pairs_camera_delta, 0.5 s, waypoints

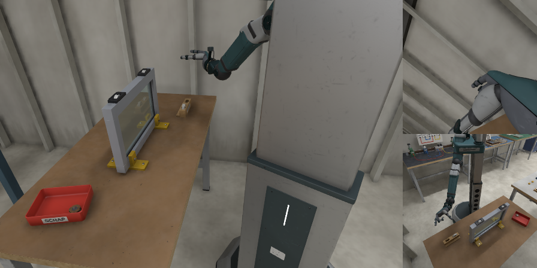R -65 -382 1234, -94 -22 26, 34 -50 80, 72, tips 15 -12 123, 15 105 123, 6 43 74. Base. Camera 1343, -2 -85 -53

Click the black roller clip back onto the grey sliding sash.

position x=-1 y=-1 z=-2 rotation rx=+0.1 ry=+0.0 rz=-0.1 grip=-1 thumb thumb_x=+0 thumb_y=+1 thumb_z=+0 index index_x=+0 index_y=+0 index_z=+0 middle middle_x=+0 middle_y=+0 middle_z=+0 | base forward=+40 left=-1 turn_left=-1.6
